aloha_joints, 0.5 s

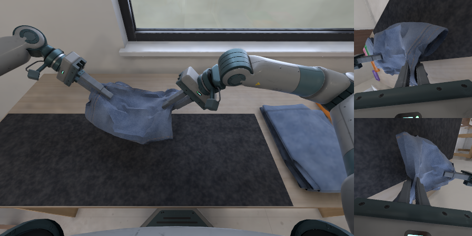R joints 77 37 -75 130 -106 60 -73, 494 35 157, 16 67 -72, 17 70 69, 12. L joints 80 63 -77 98 127 -79 19, 548 270 155, -17 -67 -72, 17 70 -69, 16. Torso joints 633. Base. Head 0 52. Camera 131 1 552, 62 0 -79, 0 -100 0
[1.397, 1.099, -1.339, 1.716, 2.221, -1.385, 0.323, 0.13, 1.345, 0.640, -1.306, 2.275, -1.849, 1.046, -1.267, 0.10, 0.633, 0.000, 0.000, 0.000, 0.002, 0.900]

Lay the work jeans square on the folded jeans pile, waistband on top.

[1.411, 1.139, -1.354, 1.645, 2.251, -1.448, 0.232, 0.06, 1.352, 0.535, -1.316, 2.237, -1.905, 1.071, -1.195, 0.05, 0.632, -0.001, -0.034, 0.000, 0.002, 0.900]
